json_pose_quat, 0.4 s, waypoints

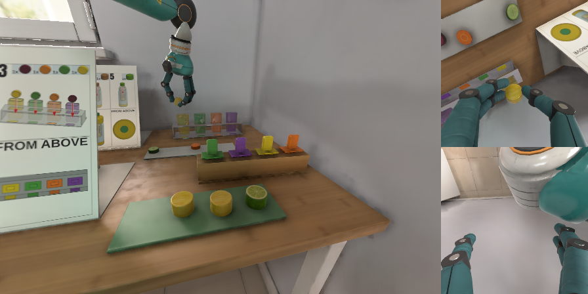R 132 -310 431, 20 -9 -97, 44 90 1, 126, tips 0 -75 146, 12 74 147, -12 74 147. L 374 593 152, -3 33 -94, -58 76 29, 22, tips 0 20 145, 12 -17 146, -12 -22 146. Base. Head 52 24. Camera 157 72 211, 57 72 -41, 78 -62 0
{"right": {"position": [0.132, -0.310, 0.431], "rotation": [0.111, 0.225, 0.968, -0.022], "gripper": 0.126, "thumb": [0.000, -0.075, 0.146], "index": [0.012, 0.074, 0.147], "middle": [-0.012, 0.074, 0.147]}, "left": {"position": [0.374, 0.593, 0.152], "rotation": [0.036, -0.302, 0.938, 0.166], "gripper": 0.022, "thumb": [0.000, 0.020, 0.145], "index": [0.012, -0.017, 0.146], "middle": [-0.012, -0.022, 0.146]}, "base": [0.000, 0.000, 0.000], "head": [0.900, 0.418]}

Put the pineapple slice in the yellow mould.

{"left": {"position": [0.400, 0.622, 0.138], "rotation": [0.142, -0.376, 0.896, 0.188], "gripper": 0.007, "thumb": [0.000, 0.014, 0.144], "index": [0.012, -0.015, 0.145], "middle": [-0.012, -0.014, 0.144]}}
